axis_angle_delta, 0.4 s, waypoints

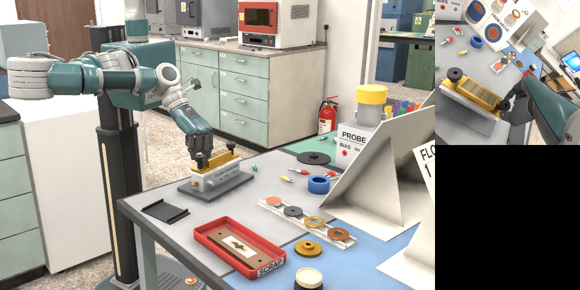R 439 -199 111, 0 0 -100, 99 -11 0, 13, tips 13 27 125, 16 64 126, 7 45 69, -10 41 63, -21 40 56. Base. Camera 1084 -1032 524, -54 77 -34, 82 57 -2

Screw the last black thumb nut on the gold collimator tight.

position: 0.0 0.1 0.0; gripper: 1.8; thumb: -0.7 -0.2 0.0; index: 0.7 0.3 0.0; middle: 0.0 0.0 -0.1; ring: 0.0 0.0 0.0; little: 0.0 0.0 0.0
base: 0.0 0.0 0.0
